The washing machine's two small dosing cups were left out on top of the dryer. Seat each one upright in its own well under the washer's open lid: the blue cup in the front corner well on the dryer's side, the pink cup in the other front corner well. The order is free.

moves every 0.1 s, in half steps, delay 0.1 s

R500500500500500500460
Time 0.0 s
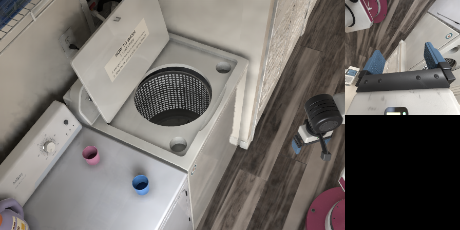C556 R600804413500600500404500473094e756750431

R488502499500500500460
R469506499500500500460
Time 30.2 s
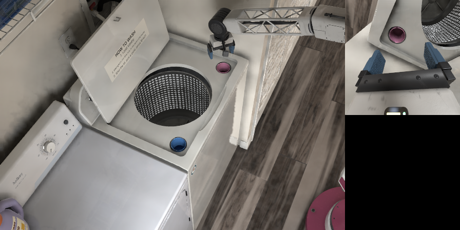C556 R537844564500600500404500472094e657739480

hold
hold
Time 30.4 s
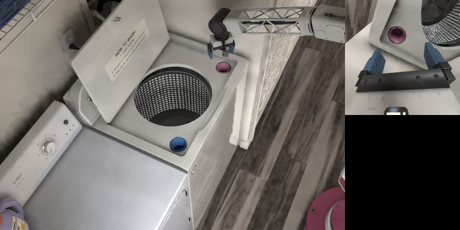C556 R537844564500600500404500472094e657739480

hold
hold
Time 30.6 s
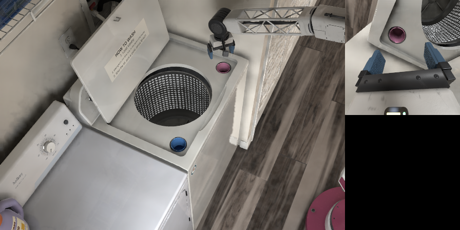C556 R537844564500600500404500472094e657739480

hold
hold
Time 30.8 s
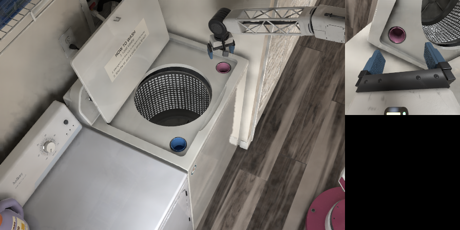C556 R537844564500600500404500472094e657739480

done
